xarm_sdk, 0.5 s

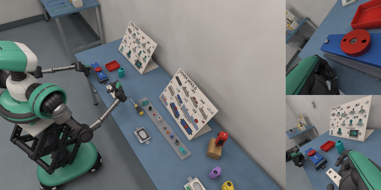R 463 -255 131, -8 81 -58, 99 10 2, 30, tips 16 16 107, 16 78 108, 6 44 74, -10 40 66, -21 39 60. L 550 87 -3, 0 1 -100, -86 -50 0, 0, tips 17 -36 106, 19 -56 108, 7 -43 75, -10 -40 66, -21 -39 59. Base. Camera -232 -983 1237, 54 34 -77, 55 -84 1
right.set_servo_cartesian([462.9, -254.5, 131.2, 178.2, -54.8, 97.5])
right.set_gripper_position(264)
right.move_thumb(15.9, 16.2, 106.8)
right.move_index(16.1, 78.1, 107.9)
right.move_middle(5.8, 43.9, 74.5)
right.move_ring(-9.7, 40.3, 66.3)
right.move_little(-21.2, 39.1, 59.6)
left.set_servo_cartesian([550.0, 86.5, -3.5, -179.9, 0.8, -59.7])
left.set_gripper_position(0)
left.move_thumb(17.5, -36.1, 106.4)
left.move_index(18.8, -55.5, 107.7)
left.move_middle(6.7, -43.3, 74.6)
left.move_ring(-9.9, -40.0, 65.8)
left.move_little(-21.3, -39.1, 59.4)
base.move(0.0, 0.0, 0.0)

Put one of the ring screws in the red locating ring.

right.move_thumb(15.3, 16.4, 107.3)
right.move_index(16.1, 78.2, 108.0)
right.move_middle(5.8, 43.9, 74.6)
right.move_ring(-9.7, 40.6, 66.1)
right.move_little(-21.4, 39.5, 59.3)
left.set_servo_cartesian([549.5, 86.1, -6.9, -179.9, 0.8, -59.7])
left.set_gripper_position(3)
left.move_thumb(17.4, -38.8, 104.9)
left.move_index(19.3, -51.8, 106.6)
left.move_middle(6.6, -43.3, 71.6)
left.move_ring(-9.9, -40.0, 63.3)
left.move_little(-21.4, -39.1, 57.4)
base.move(-0.2, -0.2, 0.0)
